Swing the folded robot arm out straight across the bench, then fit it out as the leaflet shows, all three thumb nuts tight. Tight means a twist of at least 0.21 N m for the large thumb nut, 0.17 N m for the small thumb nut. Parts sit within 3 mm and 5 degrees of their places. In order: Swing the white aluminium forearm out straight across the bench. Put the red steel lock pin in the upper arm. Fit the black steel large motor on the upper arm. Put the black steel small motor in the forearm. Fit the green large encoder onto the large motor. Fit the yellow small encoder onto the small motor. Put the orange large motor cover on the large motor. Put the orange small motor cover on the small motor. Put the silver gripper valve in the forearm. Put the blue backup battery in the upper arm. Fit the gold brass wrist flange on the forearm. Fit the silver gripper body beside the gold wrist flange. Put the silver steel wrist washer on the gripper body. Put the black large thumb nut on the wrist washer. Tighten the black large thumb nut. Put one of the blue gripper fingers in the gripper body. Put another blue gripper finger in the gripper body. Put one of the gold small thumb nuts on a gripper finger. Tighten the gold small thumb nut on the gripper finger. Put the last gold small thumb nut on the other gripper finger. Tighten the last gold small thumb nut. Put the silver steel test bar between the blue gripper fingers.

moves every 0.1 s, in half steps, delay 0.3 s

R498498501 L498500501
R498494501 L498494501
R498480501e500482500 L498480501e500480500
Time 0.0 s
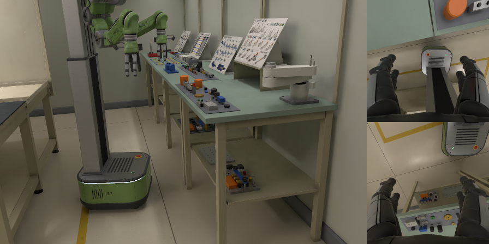C518 R431562655502600501501499600126t518426647i518574647m482574647r482426647e385523712 L458561794499600499500499400126t518574647i518426647m482426647r482574647e387521810

R498464501e500466500 L498464501e500466500
R498456501e500458500 L498456501e500458500
R499462502e500462500 L498462501e500462500
R499476502e498474501 L501476502e500474500
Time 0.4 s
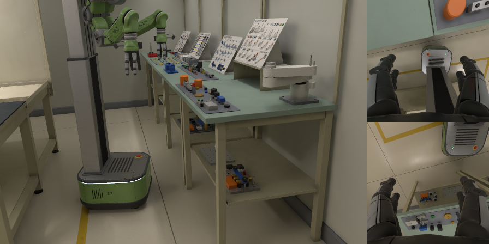C518 R431557655502600501501499600126t518426647i518574647m482574647r482426647e385519711 L458557794499600499500499400126t518574647i518426647m482426647r482574647e387518810

hold
L498498501
hold
hold
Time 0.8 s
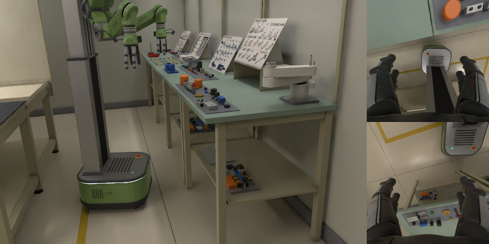C518 R431552655502600501501499600126t518426647i518574647m482574647r482426647e385514712 L458552794499600499500499400126t518574647i518426647m482426647r482574647e387512810

hold
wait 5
R516496506500486500500t500503500i500498500m500498500r500502500 L508500521500490500500
R537494512500468500500t500508500i500492500m500492500r500508500 L518500543500480500500
R556490521500448500500t500512500i500488500m500488500r500512500 L529500573500468500500e520512498
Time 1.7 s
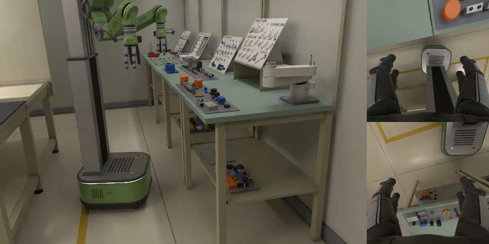C518 R431552655502600501501499600126t518426647i518574647m482574647r482426647e385514712 L458552794499600499500499400126t518574647i518426647m482426647r482574647e387512810

R570484526500432500500t500511500i500489500m500489500r500511500 L534500596500456500500
R499500502500500500500t500508500i500489500m500489500r500511500 L498500501500500500500
Rt500506500i500489500m500489500r500511500
Rt500504500
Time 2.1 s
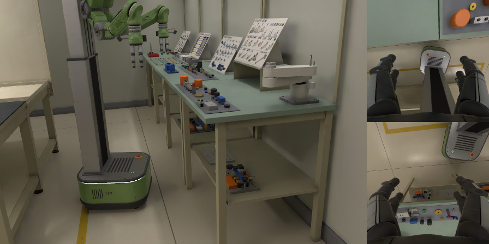C518 R437552657501600501484499599108t518438647i518562647m482562647r482438647e387513710 L461552800499600499511499401126t518574647i518426647m482426647r482574647e389512810

Rt500505500i500496500m500496500r500504500
Rt500501500
Ri500494500m500494500r500506500
Rt500499500i500493500m500493500r500507500
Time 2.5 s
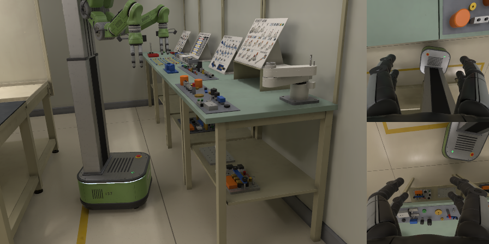C518 R436552657501600501484499599092t518444647i518552647m482552647r482448647e387513710 L461552801499600499511499401126t518574647i518426647m482426647r482574647e389512810

Rt500502500
Rt500504500
Rt500505500
Rt500504500i500499500m500499500r500501500
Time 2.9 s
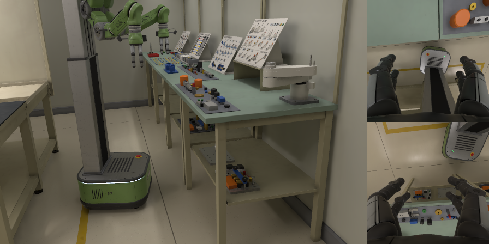C518 R436552657501600501484499599086t518445647i518547647m482547647r482453647e387513710 L461552801499600499511499401126t518574647i518426647m482426647r482574647e389512810

R496500501500502500500t500504500 L496500495500504500500
R486500496500514500500 L491498482500510500500
R480500495500518500500t500503500 L488498479500510500500
hold
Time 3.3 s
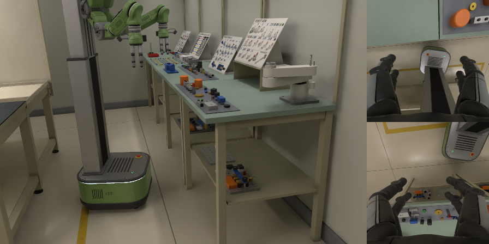C518 R436552657501600501485499599079t518450647i518545647m482545647r482455647e387513710 L461552800499600499510499401126t518574647i518426647m482426647r482574647e388512810

hold
Rt500496500i500506500m500506500r500494500
hold
L500500500
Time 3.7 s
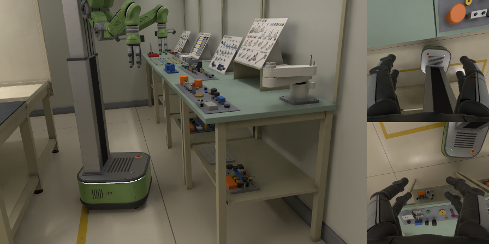C518 R434552656501600501493499600076t518453647i518545647m482545647r482455647e386513711 L460552797499600499506499400126t518574647i518426647m482426647r482574647e388512810

hold
hold
Re500498500 Le502514499
Le502502501
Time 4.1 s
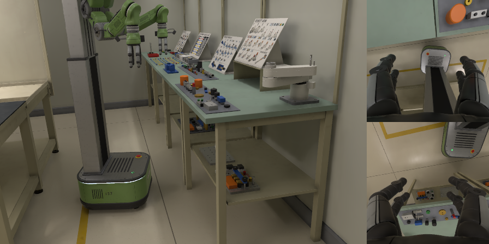C518 R434552656501600501493499600086t518449647i518551647m482551647r482449647e386513711 L460552797499600499506499400126t518574647i518426647m482426647r482574647e388512810

hold
hold
hold
hold
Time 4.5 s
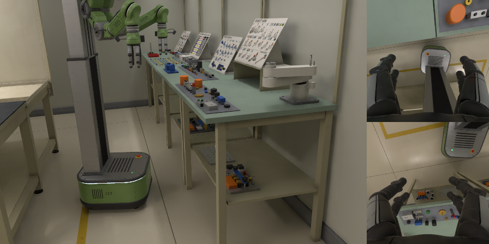C518 R434552656501600501493499600086t518449647i518551647m482551647r482449647e386513711 L460552797499600499506499400126t518574647i518426647m482426647r482574647e388512810

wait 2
Le502506499
Re500500500 L499500502e504514499
R515498500 L504498515500492500500
R537496500499500498500 L512498536499484498500
R498500501500500500500 L498500501500500500500
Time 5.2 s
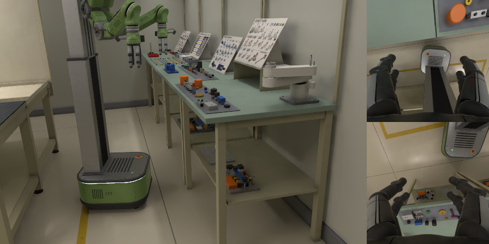C518 R434552656501600501493499600086t518449647i518551647m482551647r482449647e386513711 L460552797499600499506499400126t518574647i518426647m482426647r482574647e388514810

hold
hold
hold
hold
